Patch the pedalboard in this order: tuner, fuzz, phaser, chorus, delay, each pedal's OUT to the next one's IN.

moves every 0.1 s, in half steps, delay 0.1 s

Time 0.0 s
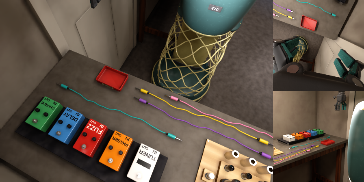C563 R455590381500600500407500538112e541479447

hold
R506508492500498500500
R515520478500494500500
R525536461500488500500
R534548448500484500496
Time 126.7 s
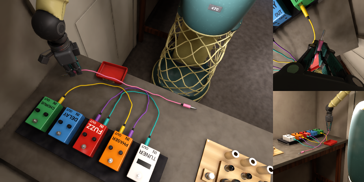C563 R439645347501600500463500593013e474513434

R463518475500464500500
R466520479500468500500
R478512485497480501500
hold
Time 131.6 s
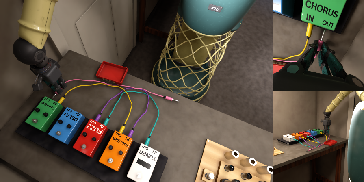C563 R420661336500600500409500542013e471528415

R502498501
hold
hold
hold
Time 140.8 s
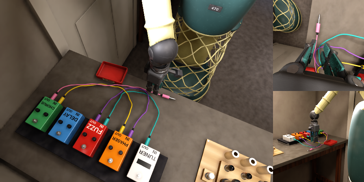C563 R523657336500600501456500410026e499508411

R555534496498476499500
R538524496501484498500
R519512498501492498500
hold
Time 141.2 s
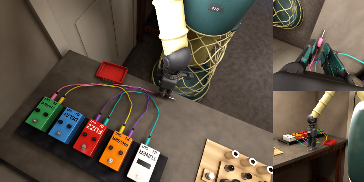C563 R534664335500600501471501404026e504512403

hold
hold
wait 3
R500500500
R496504498
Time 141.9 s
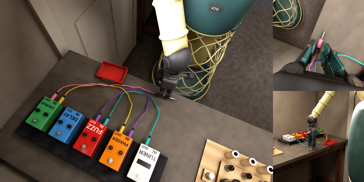C563 R534664335501600500472501404026e504512403

R495508497500502500500
R496512500
R497512501500502500500
R498510499
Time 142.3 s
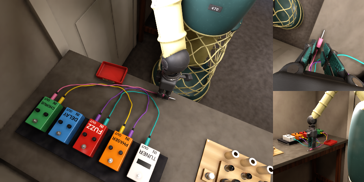C563 R533666335501600501471501404026e504513402

R497510496
R498510499
R500512500499502502500
R502512501
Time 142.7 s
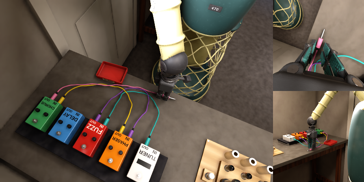C563 R532669334501600501470501405026e504515400

R502512501500500500503
R502512501
R502510501500500500497
R502506501
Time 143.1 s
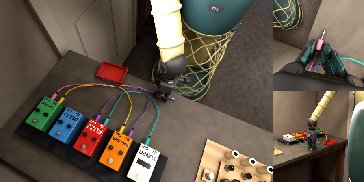C563 R533671334500600500470501405029e505516398

hold
hold
hold
hold
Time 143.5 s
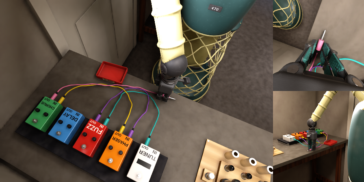C563 R533672334500600500469500405024e506516397

R502500501500500500476
hold
R500500500
hold
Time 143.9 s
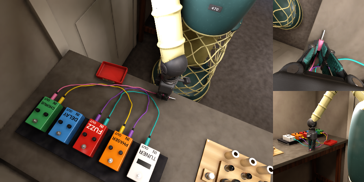C563 R533672335500600500469500405013e506516397

hold
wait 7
R498480499500502500500e489494514
R496460498500504500500
R495438502500506500500
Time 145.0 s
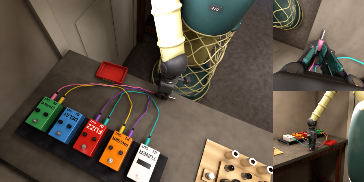C563 R533669334500600500468500405013e505515399

R493424505500510500500
R491420505500514500500
R485422504500518500500
R479426506500520500500
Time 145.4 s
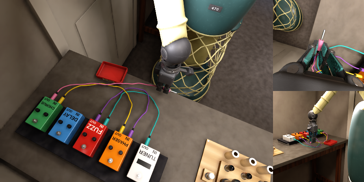C563 R531653335500600500460500408013e503508409

R476430508502524501500
R472434511502526501500
R471434510500526500500
R468432511500526500500
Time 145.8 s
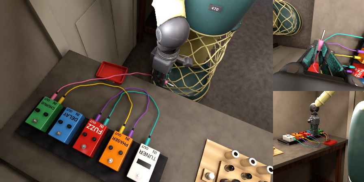C563 R525638337500600500444500417013e503500422

R464428514502524501500e493476556
R463430513502524501500
R458434513500526500500
R453438515500528500500
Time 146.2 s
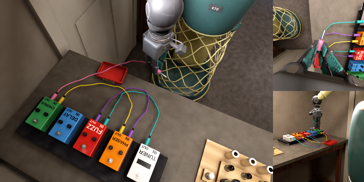C563 R517623340500600500430500429013e501494434

R449440518502528501500
R446446520502530501500
R444452520500532500500
R443460517500534500500
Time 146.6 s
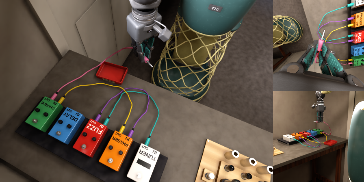C563 R507611343500600500417500444013e501490445

R447472514502534501500
R446480511502534501500
R444484511501534503500
R442486510501534503500
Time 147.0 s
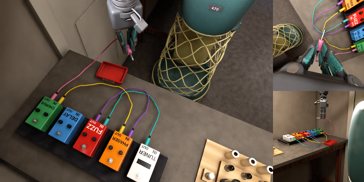C563 R493604347501600500404501471013e502488451

R441490507500534500500
R439492502500534500500
R438492499499534502500
R442492496501534503500e499504488
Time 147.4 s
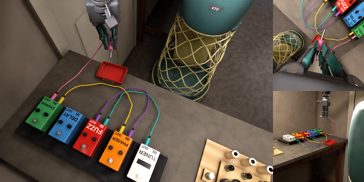C563 R479602348501600500400501496013e503488452

R444492491502534501500
R446502478500532500500
R451518468499530502500
R462538464499526502500
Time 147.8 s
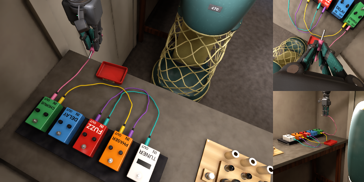C563 R467602345501600500402501521013e502490447

R473554460499522502500
R474564461499516502500
R476568462500512500500
R477568465500510500500
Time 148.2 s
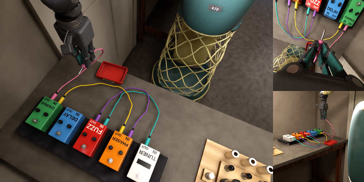C563 R461612338500600500406500535013e501495434

R480566473499508502500
R489540486497506501500
R500512496
R504496502
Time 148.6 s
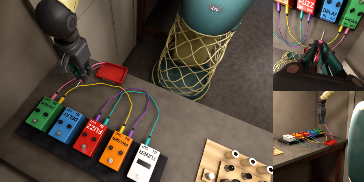C563 R456625331500600500409500541013e497502424

hold
hold
hold
hold
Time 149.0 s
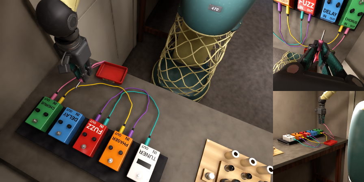C563 R457625332500600500409500541013e497502424

hold
hold
R497510496
R493520492
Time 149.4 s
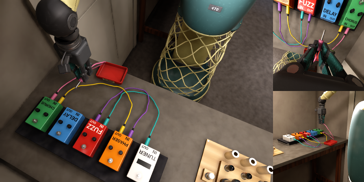C563 R457625332500600499409500541013e497502424

R492532485
R493540481
R496542480500502500500
R498544481
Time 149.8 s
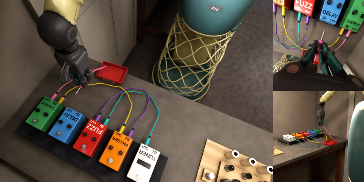C563 R455632328500600500409500541013e495506419

R500546482
R499548484
R498546486
R497546488
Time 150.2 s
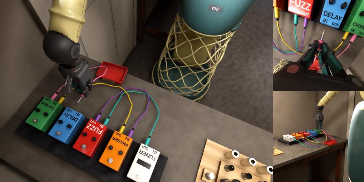C563 R455643324500600500409500542013e493511412

R500546491
R500546491
R499548493
R497546496
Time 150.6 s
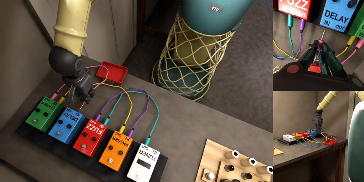C563 R454653322500600500409500542013e491517407

R499538497
R501526498
R502512501
hold
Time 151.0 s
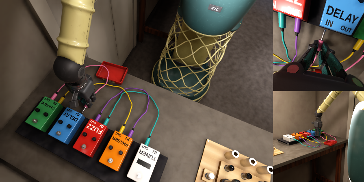C563 R454661322500600500409500542013e489522403

hold
hold
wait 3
R501498498
R498498495
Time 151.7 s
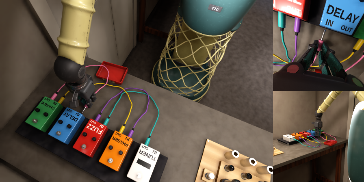C563 R454661322500600500409500542013e489522403

hold
R497498496
R497498496
R498498495
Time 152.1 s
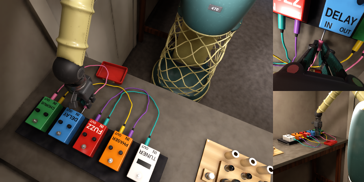C563 R453661321500600500409500542013e489523402

R498500495
R498500495
R498500495
R498500495
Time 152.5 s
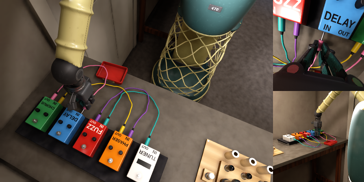C563 R453661320500600500409500542013e489523402

R498500495
R496500494
R496500494
R496500494
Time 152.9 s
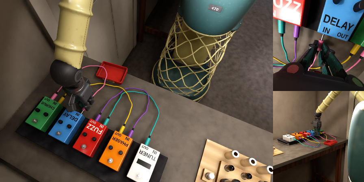C563 R452661318500600500409500542013e489524401

R496500494
R498500495
hold
hold
hold
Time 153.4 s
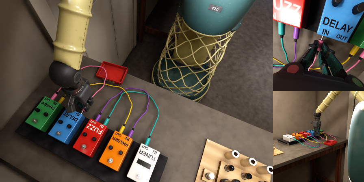C563 R452661318500600500409500542013e489525401

R498498495
R497498492
R497498492
R497498492
R495500491
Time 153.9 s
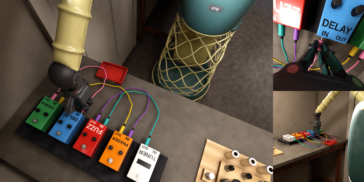C563 R451661317501600500409500542013e488525400

R496500489
R496500489
R495500487e496506498
R494500486
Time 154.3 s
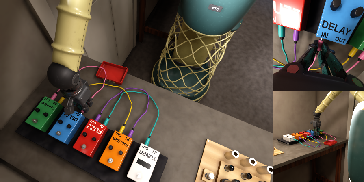C563 R451661316501600500409500542013e488526400

R494500488
R496498489
R496498489
R496498489
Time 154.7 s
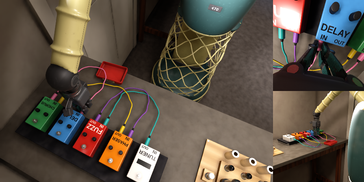C563 R450661315501600501409500542013e488527399

R496500489
hold
R498500490
hold
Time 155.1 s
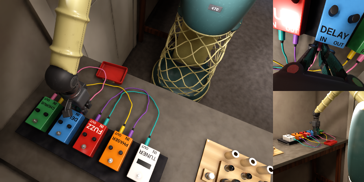C563 R450661314501600501409500542013e488528399

R498500490
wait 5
R498500495
R501500498499500502514
R501500498499500502513
hold
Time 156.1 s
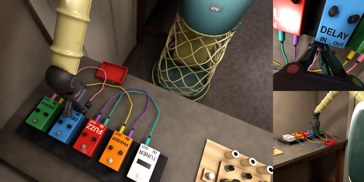C563 R450661314500600501409500542025e488527398

hold
hold
hold
R502498501
R502490501
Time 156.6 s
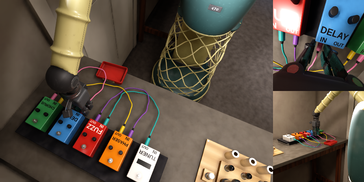C563 R450661314500600500409500542027e488527398

R501480503500500500505
R503472508
R506464514
R508462515
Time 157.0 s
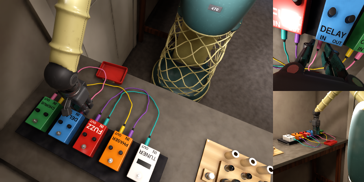C563 R450657314500600500409500542031e489525400

R509462513500500500509
R510456516
R510448520500500500510
R513444524
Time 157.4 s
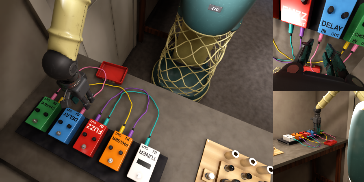C563 R452649318500600500409500542040e491518405

R516446528500500500513
R520450527
R522454528503500499516
R524456534e512464539
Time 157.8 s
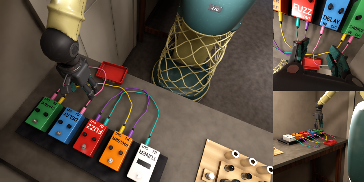C563 R455637323500600499409500542066e495510413

R525458535500500500509
R521466530
R516476521
R509488509
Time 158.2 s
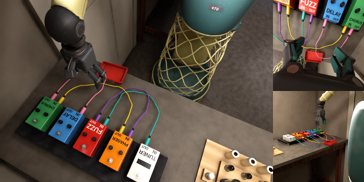C563 R460628331500600499409500542090e498502422

hold
hold
hold
hold
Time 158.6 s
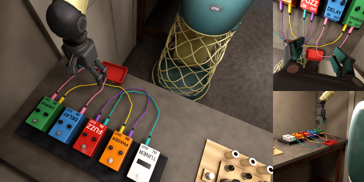C563 R461627332500600500409500542090e499501423

hold
hold
hold
hold
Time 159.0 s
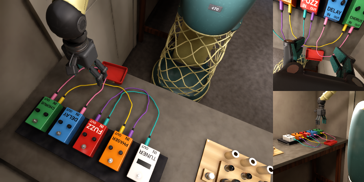C563 R461627332500600500409500542090e499501423

hold
hold
hold
hold
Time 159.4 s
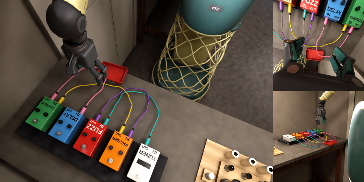C563 R461627332500600500409500542090e499501423

done
